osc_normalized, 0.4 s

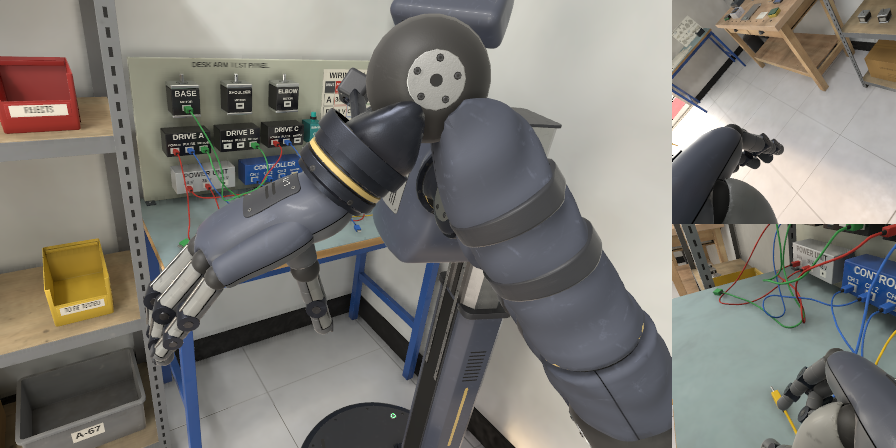R 64 -533 96, 27 59 -76, 91 -42 -1, 16, tips 15 25 124, 15 69 126, 6 43 74, -10 40 66, -21 39 60. L 389 470 432, 0 0 -100, -100 0 0, 96, tips 15 12 123, 21 -106 124, 4 -106 125, -13 -107 122, -28 -104 102. Base. Camera 389 745 666, -19 -87 -46, -98 17 9

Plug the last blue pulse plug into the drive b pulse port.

[-0.119, 0.128, -0.115, 0.020, -0.016, 0.462, 0.66, 0.000, 0.000, 0.000, 0.000, 0.000, 0.000, 0.000, 0.000, 0.000, 0.000, 0.000, 0.000, 0.000, 0.000, 0.000, 0.000, 0.000, 0.000, 0.000, 0.000, 0.000, -1.00, 0.000, 0.000, 0.000, 0.000, 0.000, 0.000, 0.000, 0.000, 0.000, 0.000, 0.000, 0.000, 0.000, 0.000, 0.000, 0.000, 0.000, 0.000]
